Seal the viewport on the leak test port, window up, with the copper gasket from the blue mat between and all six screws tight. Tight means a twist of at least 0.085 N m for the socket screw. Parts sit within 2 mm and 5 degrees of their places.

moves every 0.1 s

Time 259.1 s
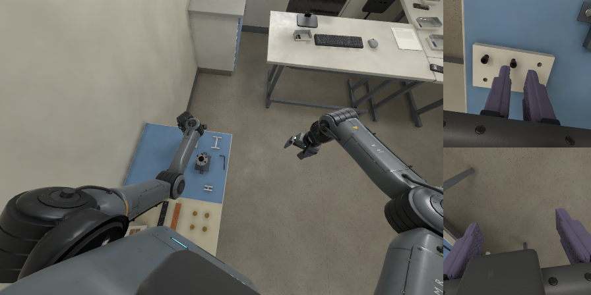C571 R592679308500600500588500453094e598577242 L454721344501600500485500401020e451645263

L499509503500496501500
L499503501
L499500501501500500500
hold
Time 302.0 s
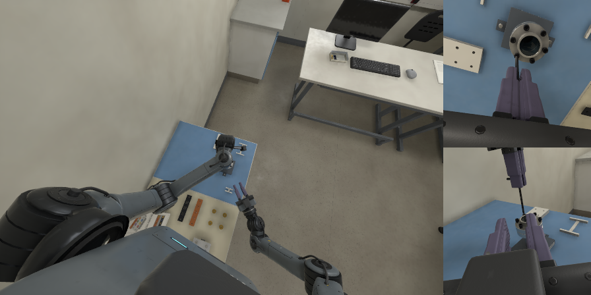C571 R519708270459500591591500541024e576641191 L504708310500600500490500400004e441649252

L500500501500447500500
L500500501500448500500
L501500501500452501500e507498506
L501501500500470501500
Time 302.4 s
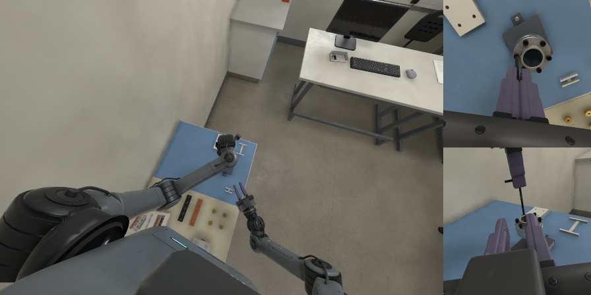C571 R519708270459500591591500541024e576641191 L504708310500600500560500420004e445648254

L499503500
L499505500
L500505500
L500503500500500500500
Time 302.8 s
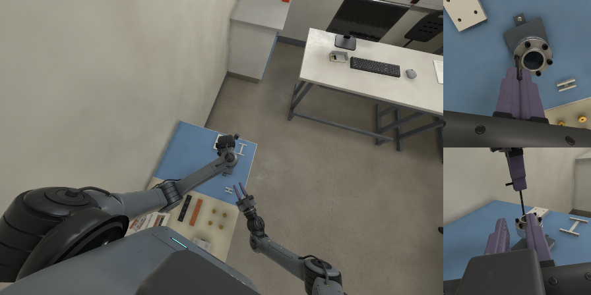C571 R519708270459500591591500541024e576641191 L504710310500600500562500422004e447648253

hold
hold
L498500499
L497500498
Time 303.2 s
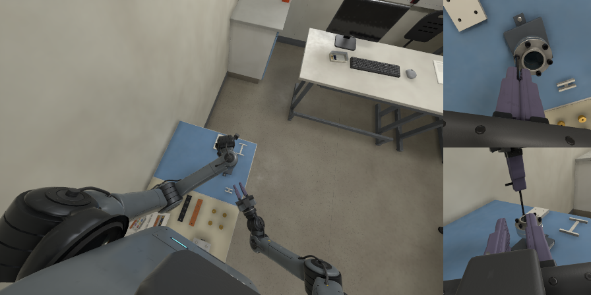C571 R519708270459500591591500541024e576641191 L503710310501600501562500422004e447648252

hold
L500501499
hold
L500500500
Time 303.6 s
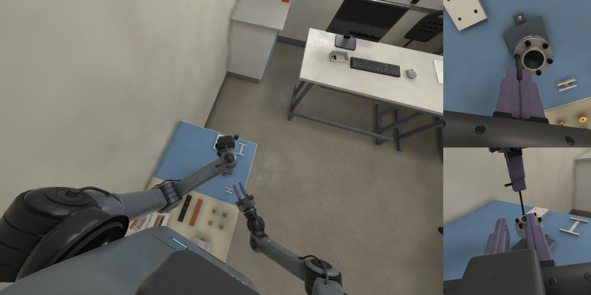C571 R519708270459500591591500541024e576641191 L503710310500600501562501422004e446648252

hold
hold
L500500500500523500500
L500500500500546500500
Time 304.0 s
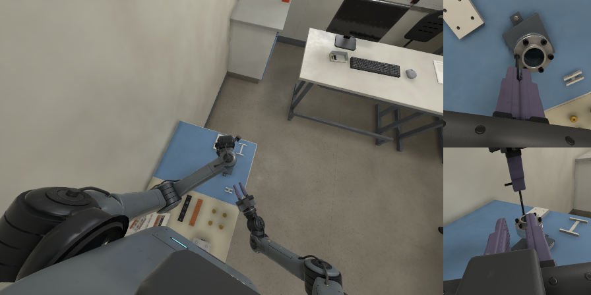C571 R519708270459500591591500541024e576641191 L503710310500600500542500409004e445648252

L500500500500553500500
L500500500500554501500
L500500500500554500500
L500500501500553500500
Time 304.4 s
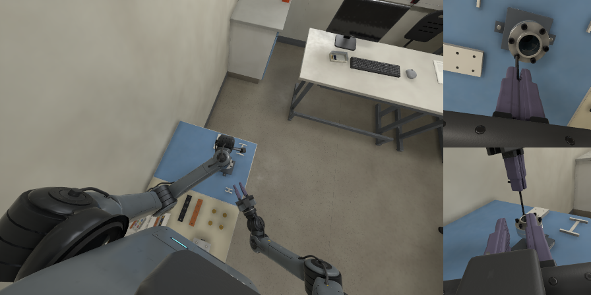C571 R519708270459500591591500541024e576641191 L503710310501600500462500407004e441649250

L500500500500553500500
L500500500501553500500
L499500500501554500500
L499500501500553500500
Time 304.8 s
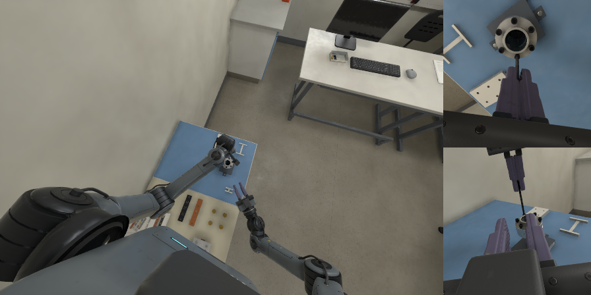C571 R519708270459500591591500541024e576641191 L503710310501600500406501465004e438650248

L499500501500553501500
L500500501501553501500
L499500501501553500500
L499500501500553500500
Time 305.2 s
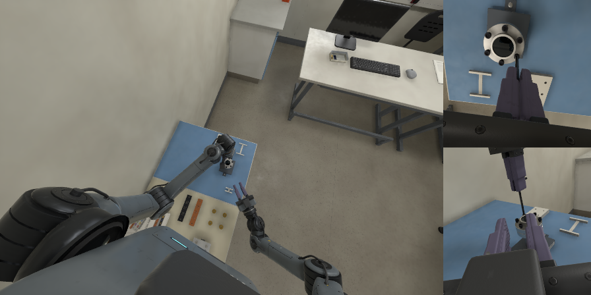C571 R519708270459500591591500541024e576641191 L503710310500600500410500544004e438650247

L500500501500553500500
L500500501500553500500
L500500501501553500500
L500500501501554500500
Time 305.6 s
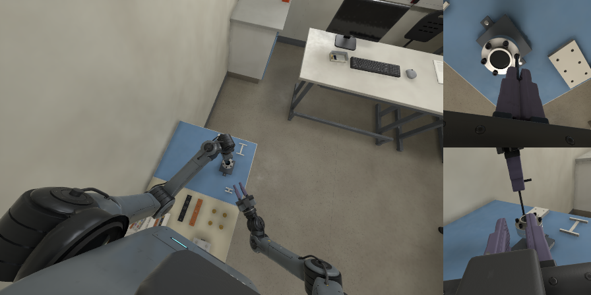C571 R519708270459500591591500541024e576641191 L503710310500600500472500596004e439650248

L500500501500553500500
L500500501500553501500
L500500501501554501500
L500500501500553500500e506498514
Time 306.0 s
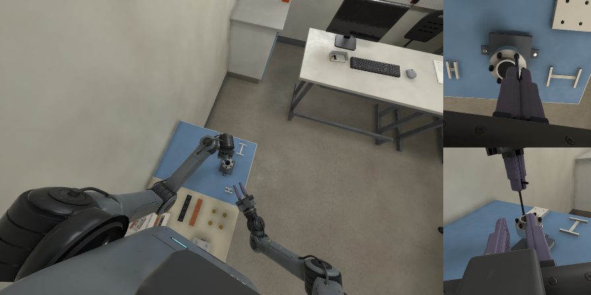C571 R519708270459500591591500541024e576641191 L503710310500600500551500586004e441649251

L500500501500553500500
L500500501500553500500
L500500501500553500500e503498511
L500500501501549501500e501500504
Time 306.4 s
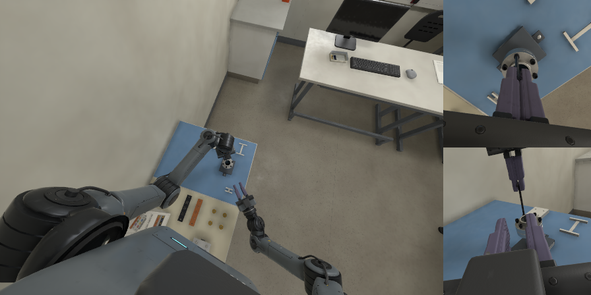C571 R519708270459500591591500541024e576641191 L503710310500600499597500522004e444648257

L500496500
L499493500501496500500
L499495501500471500500
L500499500500455500500
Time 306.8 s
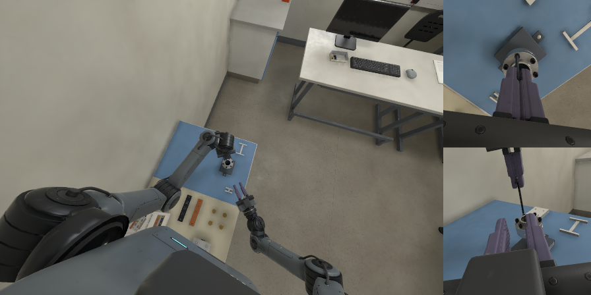C571 R519707270459500591591500541024e576641191 L503708310500600500596500529004e445648254

L500500499500449500500
L499500499500448499500
L500500500501448499500
L500500500501448500500
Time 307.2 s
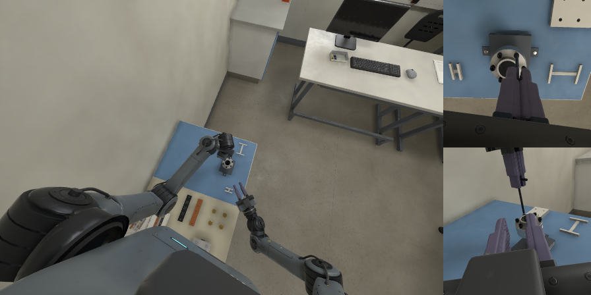C571 R519707270459500591591500541024e576641191 L503708310500600500537499593004e441649250

L500500500500448500500
L500500499500447500500
L500500499500448500500
L500500499500448500500
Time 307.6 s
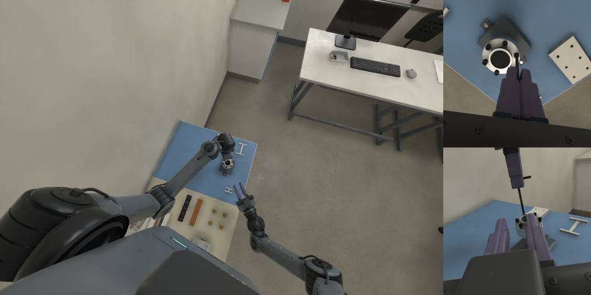C571 R519707270459500591591500541024e576641191 L503708310500600500459500591004e439650248

L500500500500448500500
L500500500500448500500
L501500500500448500500
L501500499500448500500
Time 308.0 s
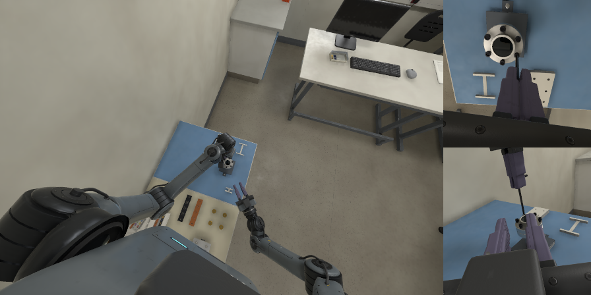C571 R519707270459500591591500541024e576641191 L503708310500600500406500534004e438650247

L500499500501448500500
L500499500501448500500
L501500500500447500500
L501501500500447500500
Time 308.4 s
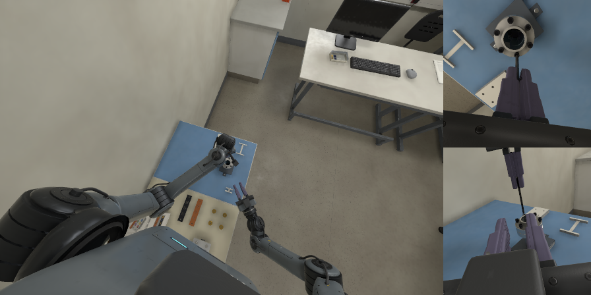C571 R519707270459500591591500541024e576641191 L503708310500600500411500455004e438650249

L501500500500448500500
L500499501500448500500
L501500500500448500500
L501500500500448500500
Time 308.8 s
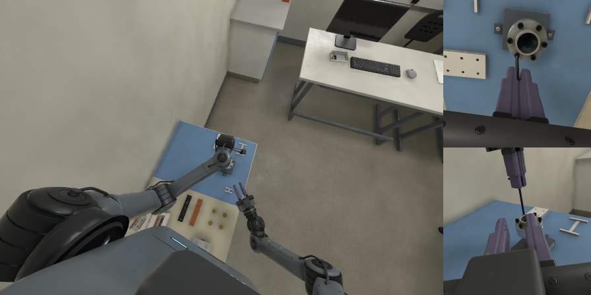C571 R519707270459500591591500541024e576641191 L503708310500600500461500408004e440649251

L500500501500448500500
L500500501500448500500
L500500501500448500500
L500500500500452500500
